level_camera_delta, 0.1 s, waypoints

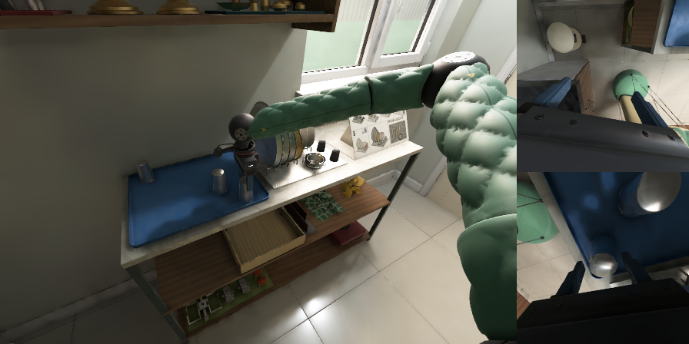R -43 488 569, 0 100 0, -38 0 93, 68. L -594 262 179, 0 100 0, 98 0 21, 110. Base. Camera 571, 0 62 79, 100 0 0

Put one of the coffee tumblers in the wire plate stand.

R500500500500501500460 L501500500500500500500 B500500500
